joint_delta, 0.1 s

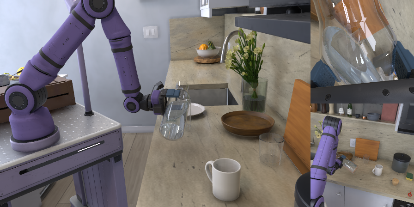R joints -48 40 12 133 23 -86 102, 603 400 166, 82 57 -1, 22 -30 93, 89. Camera 1348 -311 511, -74 59 -31, 64 77 -6

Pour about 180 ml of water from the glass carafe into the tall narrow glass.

R490492488502502505463486
